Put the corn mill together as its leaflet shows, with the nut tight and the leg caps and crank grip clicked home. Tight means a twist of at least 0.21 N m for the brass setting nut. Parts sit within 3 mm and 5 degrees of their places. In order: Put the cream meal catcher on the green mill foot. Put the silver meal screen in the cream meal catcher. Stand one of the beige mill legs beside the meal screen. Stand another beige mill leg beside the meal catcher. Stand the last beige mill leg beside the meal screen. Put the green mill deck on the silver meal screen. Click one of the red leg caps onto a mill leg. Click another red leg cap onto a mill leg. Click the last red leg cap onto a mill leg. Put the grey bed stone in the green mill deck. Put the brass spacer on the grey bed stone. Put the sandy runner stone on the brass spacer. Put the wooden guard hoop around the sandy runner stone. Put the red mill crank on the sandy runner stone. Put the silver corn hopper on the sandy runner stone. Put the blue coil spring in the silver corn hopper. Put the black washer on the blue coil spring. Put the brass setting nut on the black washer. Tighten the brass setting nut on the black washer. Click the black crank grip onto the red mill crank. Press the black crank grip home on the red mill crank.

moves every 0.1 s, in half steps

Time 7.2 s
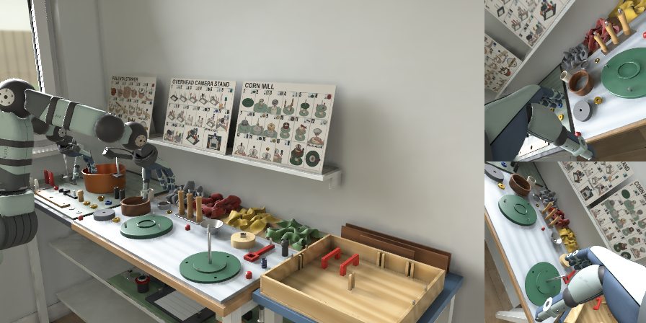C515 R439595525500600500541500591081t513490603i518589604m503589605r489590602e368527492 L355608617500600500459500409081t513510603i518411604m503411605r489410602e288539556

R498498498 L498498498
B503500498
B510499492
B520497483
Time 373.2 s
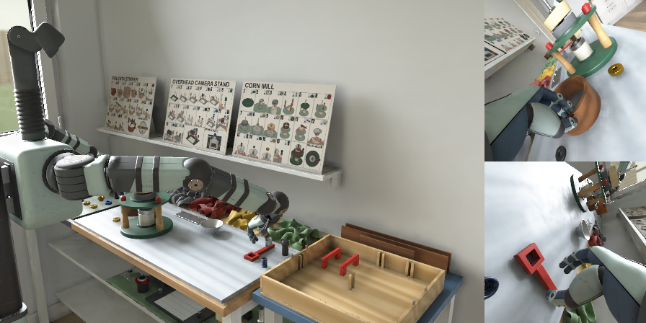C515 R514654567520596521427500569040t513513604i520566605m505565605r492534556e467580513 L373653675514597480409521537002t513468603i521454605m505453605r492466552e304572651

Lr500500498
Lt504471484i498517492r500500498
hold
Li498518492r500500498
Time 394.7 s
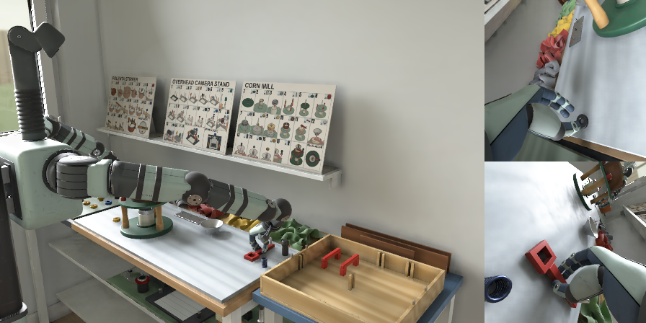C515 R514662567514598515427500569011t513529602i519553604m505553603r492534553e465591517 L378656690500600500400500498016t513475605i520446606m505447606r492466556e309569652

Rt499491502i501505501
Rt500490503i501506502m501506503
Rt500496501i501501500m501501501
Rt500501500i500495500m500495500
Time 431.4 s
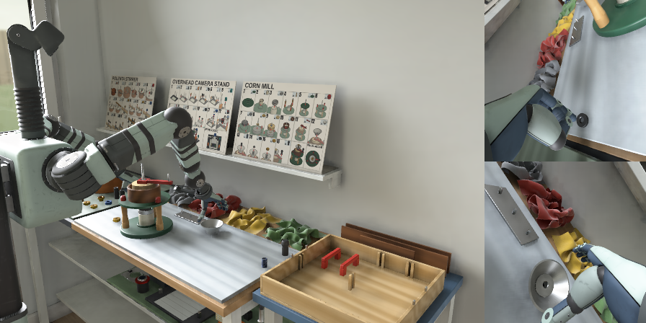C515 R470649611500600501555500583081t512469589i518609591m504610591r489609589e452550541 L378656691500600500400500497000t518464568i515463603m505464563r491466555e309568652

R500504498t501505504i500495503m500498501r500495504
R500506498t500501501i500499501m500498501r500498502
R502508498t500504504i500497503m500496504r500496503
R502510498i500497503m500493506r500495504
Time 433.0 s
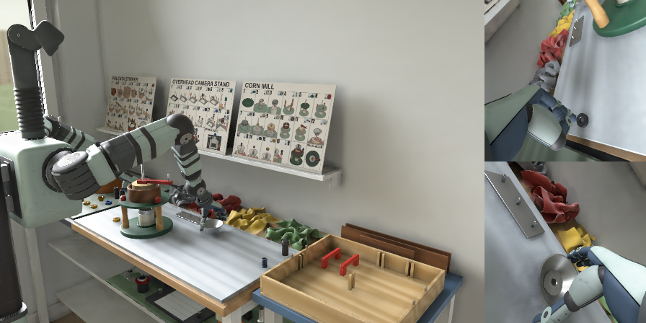C515 R470657611500600500555500583081t513482600i517595600m504596601r490597598e453555543 L378656691500600500400500497000t518464568i515463603m505464563r491466555e309568652

Rt500501500
R500498498t500504502i500498502m500497502r500496502
Rt500505503i500496503m500495503r500495503
Ri500494504m500495503r500495503
Rt500506502i500492503m500495502r500495502
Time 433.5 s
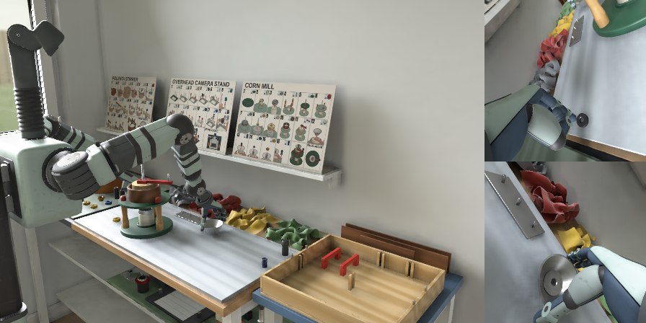C515 R470657611500600500555500583081t513486602i517593603m504592604r490593601e453555543 L378656691500600500400500497000t518464568i515463603m505464563r491466555e309568652

Rt500507502i500493502m500494501r500495501
Rt500506502m500495501r500495501
Rt500500501i500503499m500496500r500495500
Rt500497499m500495500r500494500
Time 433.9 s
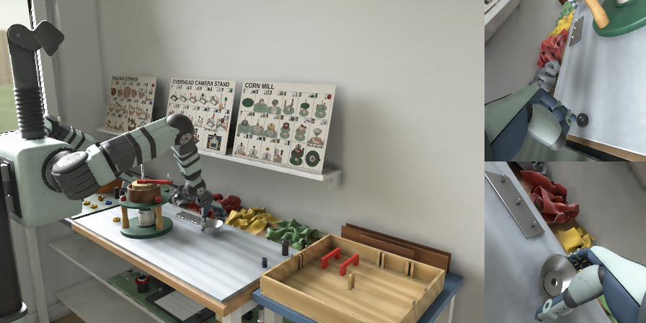C515 R470657611500600500555500583081t513489603i517588604m504587605r490587602e453555543 L378656691500600500400500497000t518464568i515463603m505464563r491466555e309568652

Rm500495500
Rm500495500r500494500
Rt500501500m500499500r500498500
Rt500513504i500496502m500498501
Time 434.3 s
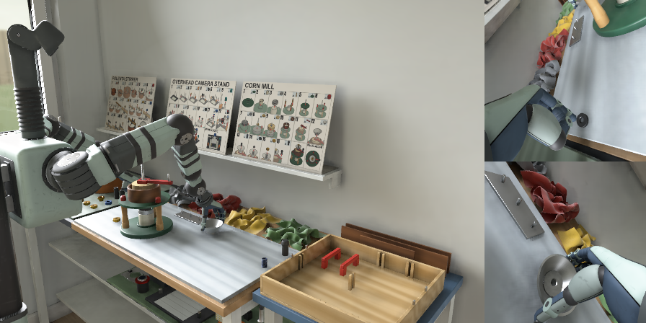C515 R470657611500600500555500583081t513487602i517591603m504582605r490581602e453555543 L378656691500600500400500497000t518464568i515463603m505464563r491466555e309568652

Rt500522505i500491503m500496500r500501500
Rt500528505i500487503m500493500r500499500
Rm500492500r500496501
Ri499488503m500492500r500493501 L500498498500500502500
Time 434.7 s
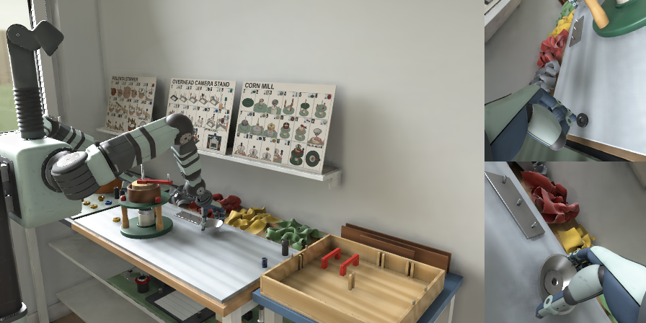C515 R470656611500600500555500583079t514493604i518587605m503582605r490582602e453555543 L377656691501600500400501497000t518464568i515463603m505464563r491466555e309568652

Ri499490502
Rt499524503
R502498498t498524503r501496501
R500496498
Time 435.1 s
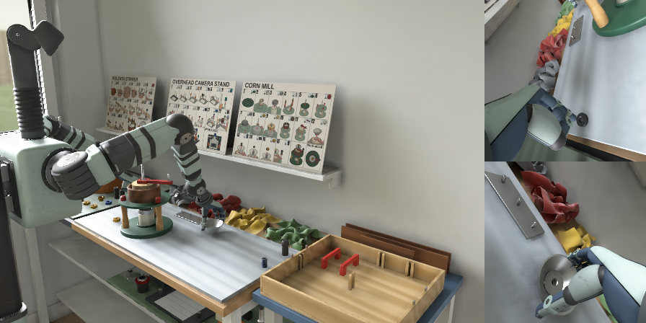C515 R470656611500600500555500583078t514492604i518586605m503581605r489581602e453555543 L377656691500600500400500497000t518464568i515463603m505464563r491466555e309568652

R500494498
R499494496
R499492496
hold
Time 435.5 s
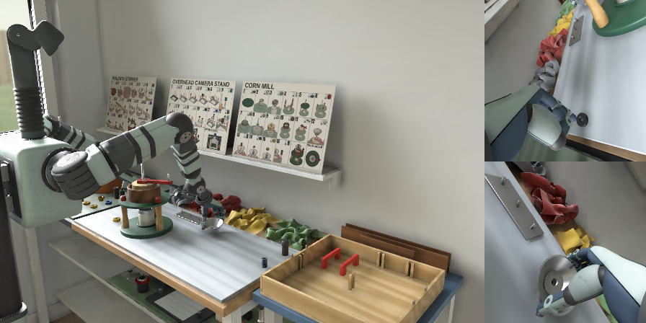C515 R470655611500600500555500583075t514494605i518584605m503579605r490580603e452554543 L377656691500600500400500497000t518464568i515463603m505464563r491466555e309568652

R502496498t498524502i499490503m501491500r500496500
Rt501515498i500492502m500495500r500499499
Ri500493501r499499499
Ri500494500m500498499r500498500
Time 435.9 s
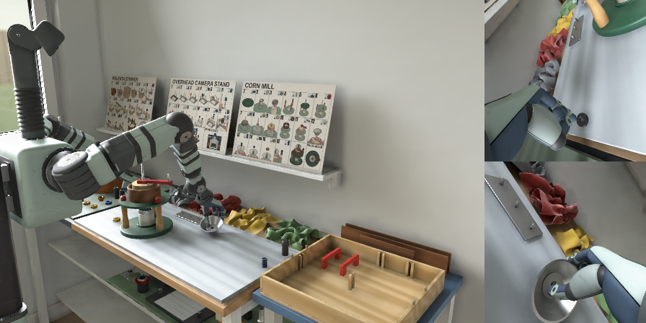C515 R470655611500600500555500583038t513522606i517573608m504571605r490576602e452553543 L378656691500600500400500497000t518464568i515463603m505464563r491466555e309568652

Rt502516493i500482496m500483498r500497500
Ri500484495r500497500
Rr500497500
Rt500509496i500491497m500489498r500497500
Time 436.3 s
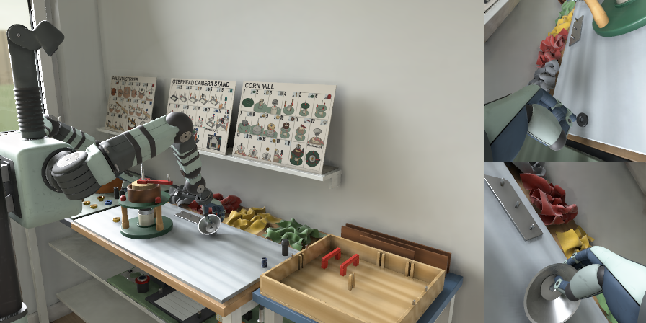C515 R470655611500600500555500583007t515536600i517555603m503556604r490573602e452553543 L377656691500600500400500497000t518464568i515463603m505464563r491466555e309568652

Rt500505498m500492499r500497500
Rt500504499r500497500
Rt500504500i500496500m500496500r500497500
Rt500505499m500496500r500497500
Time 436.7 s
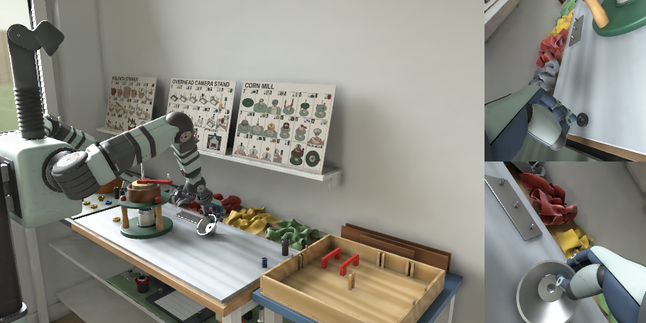C515 R470655611500600500555500583000t514539599i517551603m503550603r490570602e452553543 L377656691500600500400500497000t518464568i515463603m505464563r491466555e309568652

Rt500500501i500498500
Rt500501500i500497499r500498500
Rt500504499i500496499m500496499r500497500
Rt501509495i500493498m500495498r500496499
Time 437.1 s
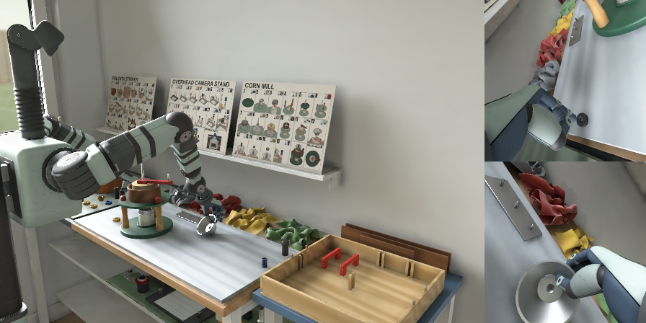C515 R470654612500600500555500583000t514539600i517551603m503549604r490567602e452553543 L377656691500600500400500497000t518464568i515463603m505464563r491466555e309568652

Rt502514493i500491497m501493498r500496499
Rt502516492i500489496m501491497r500496499
Rr500496500
Rt501515492i499488496m500490496
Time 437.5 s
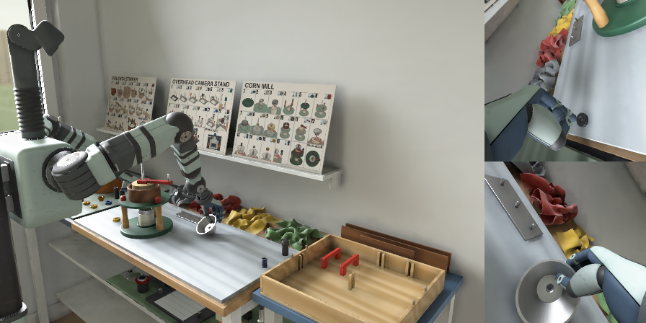C515 R470655611500600500555500583000t515541600i518551604m504548605r490562601e452553543 L377656691500600500400500497000t518464568i515463603m505464563r491466555e309568652

Rt501515491i499487495m500489495r500497500
R500498498t501516491r500497500
R500496498i500486495r500497500
R499494496
